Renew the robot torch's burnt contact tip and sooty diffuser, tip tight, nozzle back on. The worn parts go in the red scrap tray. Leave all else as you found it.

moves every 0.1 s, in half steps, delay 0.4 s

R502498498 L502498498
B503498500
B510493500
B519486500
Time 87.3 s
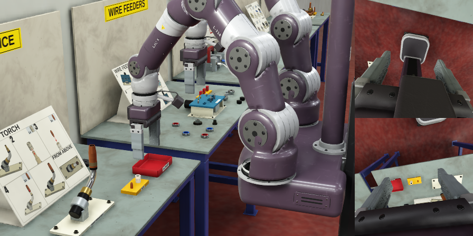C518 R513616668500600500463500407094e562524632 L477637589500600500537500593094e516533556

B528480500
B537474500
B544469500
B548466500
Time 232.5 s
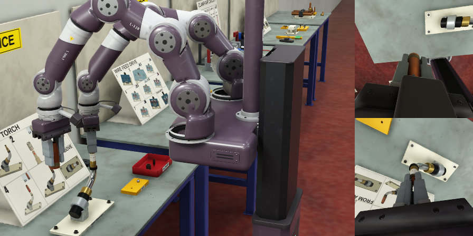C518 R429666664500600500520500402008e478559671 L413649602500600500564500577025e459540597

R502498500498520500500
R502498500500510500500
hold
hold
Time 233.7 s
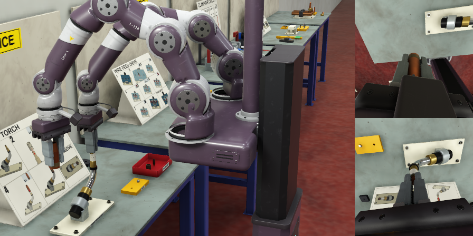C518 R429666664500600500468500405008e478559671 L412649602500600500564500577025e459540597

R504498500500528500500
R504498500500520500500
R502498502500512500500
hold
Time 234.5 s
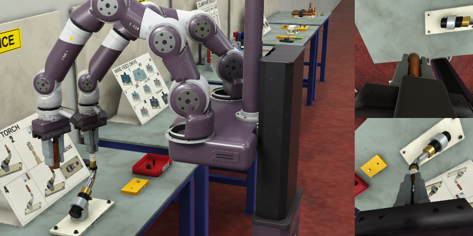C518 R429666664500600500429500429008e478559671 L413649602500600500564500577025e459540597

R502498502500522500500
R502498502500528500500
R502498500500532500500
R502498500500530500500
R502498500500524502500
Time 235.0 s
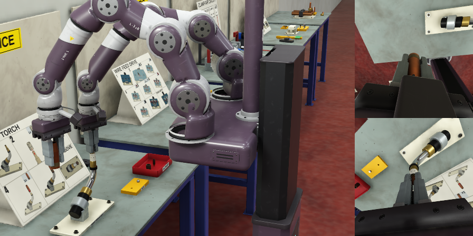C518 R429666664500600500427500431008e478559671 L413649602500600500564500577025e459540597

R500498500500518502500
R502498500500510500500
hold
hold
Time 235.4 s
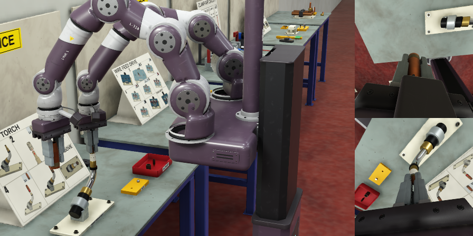C518 R429666664501600500413500450008e478559671 L413649602500600500564500577025e459540597

R502498500500506500500
R502498500500514500500
R502498500500522500500
R502498500500528500500
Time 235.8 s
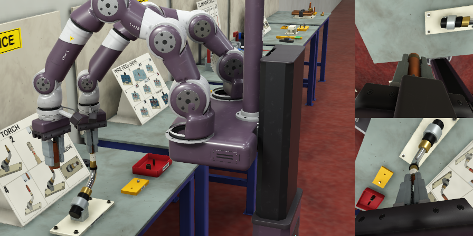C518 R429666664500600500409500458008e478559671 L413649602500600500564500577025e459540597

R502498500500530500500
R500498500500530502500
R500498502500526500500
R502498500500518500500
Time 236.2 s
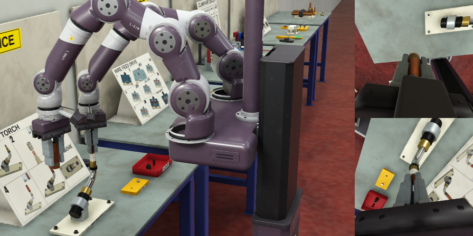C518 R429666664500600500406500467008e478559671 L413649602500600500564500577025e459540597

R502498500500510502500
hold
hold
R502498500500508500500
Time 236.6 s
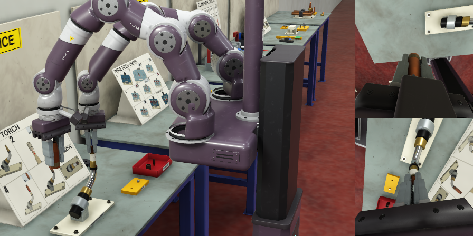C518 R429666664500600500401500487008e478559671 L413649602500600500564500577025e459540597

R502498502500514500500
R502498500498522500500
R502498500500530500500
R500498500500538500500
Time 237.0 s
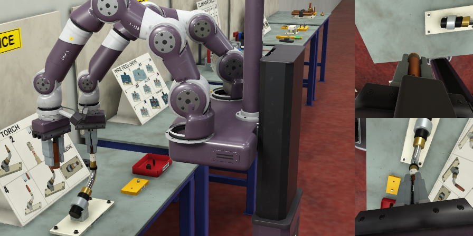C518 R429666664500600500400500491008e478559671 L413649602500600500564500577025e459540597

R500498500500546500500
R500498502500548502500
R502498502500548502500
R502498502500550500500
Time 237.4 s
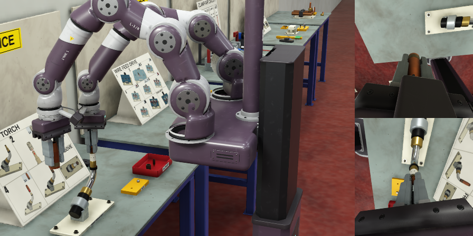C518 R429666664500600500400500505008e478559671 L413649602500600500564500577025e459540597

R502498502500550500500e494496501
R502498502500548500500 Le500502500
R502498502500546500500
R502498502500542502500
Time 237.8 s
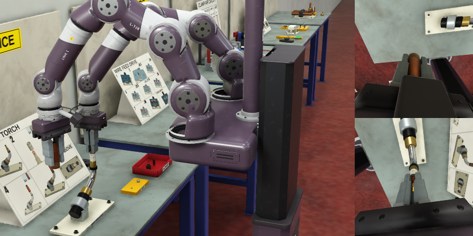C518 R429666664500600500407500537008e478559671 L413649602500600500564500577025e459540597

R502498500500534502500
R502498502500526500500
R502498502500518500500
R502498502500510500500
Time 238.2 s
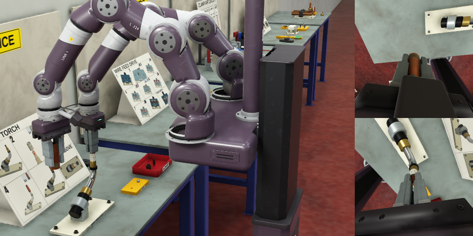C518 R429666664500600500430500571008e478559671 L413649601500600500564500577025e459540597

hold
hold
hold
R502494502
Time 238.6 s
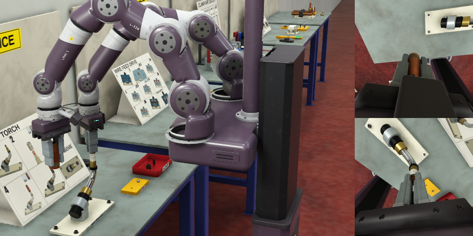C518 R429666664500600500446500584008e478559671 L412649601500600500564500577025e459540597

R502492502
R502490502
hold
hold
R502490502500500502540
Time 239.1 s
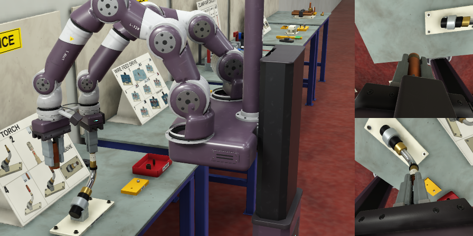C518 R429666664500600500447500585008e478559671 L412649601500600500564500577025e459540597

R502490502500500502540
R502490502500500500540
R504498502500500498515
hold
hold
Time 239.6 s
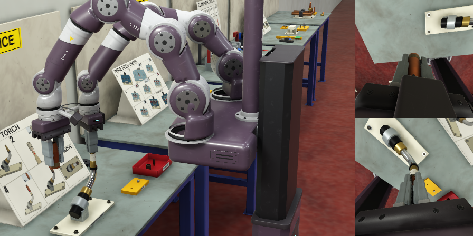C518 R429666664500600500447500585008e478559671 L412649602500600500564500577025e459540597

R504500502
hold
hold
hold
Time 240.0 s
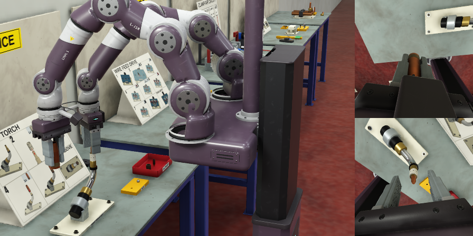C518 R429665664500600500447500585056e478559671 L413649602500600500564500577025e459540597

hold
R502488502500496500538
R502478502500490502500
R502468502500486502500
R504460502500484500500
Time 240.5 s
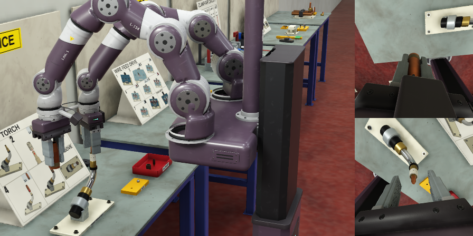C518 R429665664500600500447500585056e478559671 L413649602500600500564500577025e459540597

R507450507500478500500
R514446515500474498500
R528452535500470498500
R544464554500466500500
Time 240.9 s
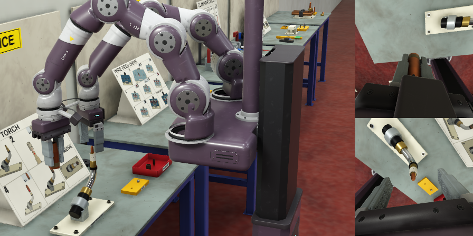C518 R429662664500600500443500582094e480556671 L412649602500600500564500577025e459540597

R553476565500464500500 L505496510
R556484568500462498500e528464535 L508496519
R554488571500464498500 L509498527e501500514
R550490571500464500500 L510498535
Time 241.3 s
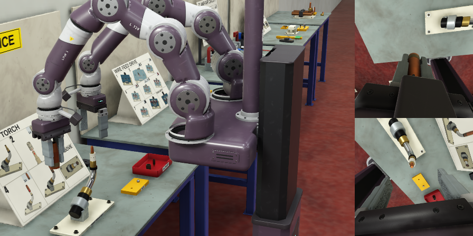C518 R432650668500600500427500569094e485548673 L412649601500600500564500577025e459540597

R552488571502464500500 L515498545
R552484569502464500500 L516494555
R554490569502464498500 L519496564
R554492569502462498500 L520496572
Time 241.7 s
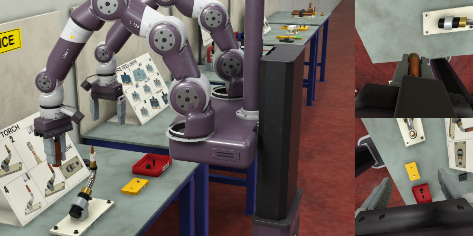C518 R443646682499600499411500546094e493541681 L413649605500600500564500577025e459539599

R552490571502462498500 L520498576
R554490573502464498500 L520498576
R556490570502464500500 L522498574
R555488566502464500500 L522500572
